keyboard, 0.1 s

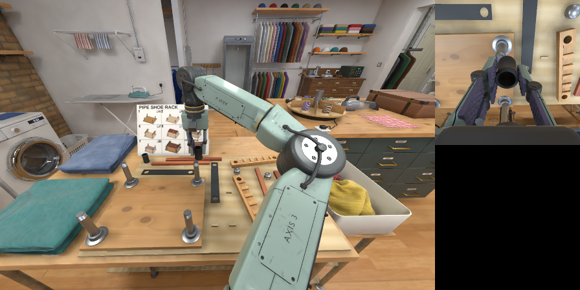R -73 303 463, 0 100 0, 100 0 0, 28. Base. Camera 511, 0 52 85, 100 0 0

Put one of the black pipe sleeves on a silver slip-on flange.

> a2 f4 x28
